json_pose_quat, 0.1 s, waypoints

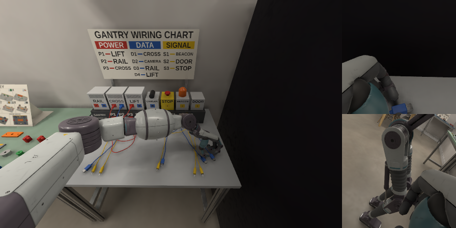R -24 -471 12, -4 0 -100, 2 100 0, 12, tips 24 36 133, 26 81 136, 8 54 93. L 599 -228 17, -45 -16 -88, -33 94 0, 14, tips 24 -34 133, 26 -82 135, 9 -54 93. Base. Head 0 37. Camera 203 0 607, 80 0 -60, 0 -100 0
{"right": {"position": [-0.024, -0.471, 0.012], "rotation": [0.019, -0.009, -1.000, -0.001], "gripper": 0.012, "thumb": [0.024, 0.036, 0.133], "index": [0.026, 0.081, 0.136], "middle": [0.008, 0.054, 0.093]}, "left": {"position": [0.599, -0.228, 0.017], "rotation": [0.240, 0.161, -0.957, 0.041], "gripper": 0.014, "thumb": [0.024, -0.034, 0.133], "index": [0.026, -0.082, 0.135], "middle": [0.009, -0.054, 0.093]}, "base": [0.000, 0.000, 0.000], "head": [0.000, 0.647]}

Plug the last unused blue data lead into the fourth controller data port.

{"right": {"gripper": 0.011, "thumb": [0.024, 0.035, 0.133], "index": [0.026, 0.079, 0.135], "middle": [0.008, 0.055, 0.093]}, "left": {"position": [0.606, -0.250, 0.001], "rotation": [0.237, 0.168, -0.956, 0.040], "gripper": 0.013, "thumb": [0.025, -0.034, 0.133], "index": [0.025, -0.083, 0.135]}, "head": [-0.003, 0.647]}
